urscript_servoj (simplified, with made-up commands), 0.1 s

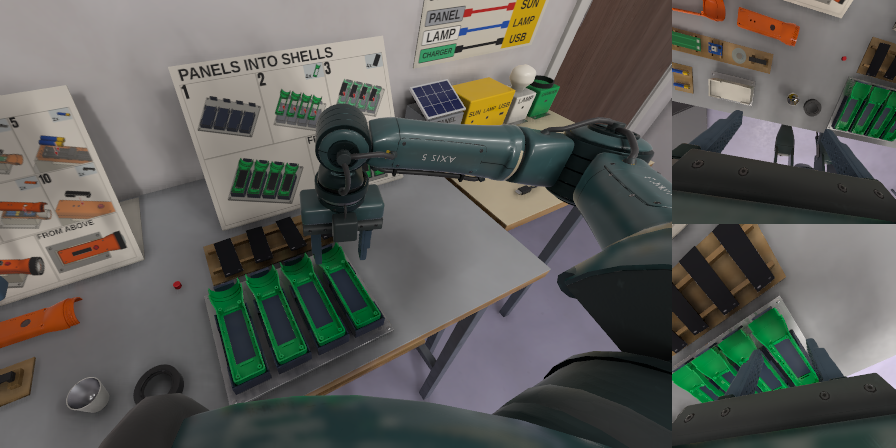R joints 68 49 -73 117 -103 96 -96, 396 -189 67, 0 0 -100, -33 -94 0, 61. L joints 118 56 -96 119 -68 97 -116, 367 216 244, 0 0 -100, 0 -100 0, 110. Torso joints 366. Base. Head -26 46. Camera 102 -36 476, 63 -31 -72, -44 -90 0
right: servoj([1.1841, 0.8629, -1.2685, 2.0482, -1.7908, 1.6838, -1.6725])
right: rq_move(115)
left: servoj([2.0549, 0.9753, -1.6798, 2.0796, -1.1913, 1.6938, -2.0272])
left: rq_move(0)
set_torso([0.366])
set_base([0.000, 0.000, 0.0000])
set_head([-0.4594, 0.7984])

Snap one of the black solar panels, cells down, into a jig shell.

right: servoj([1.1900, 0.8209, -1.2472, 1.9310, -1.7986, 1.6934, -1.4565])
right: rq_move(24)
set_head([-0.4604, 0.7978])
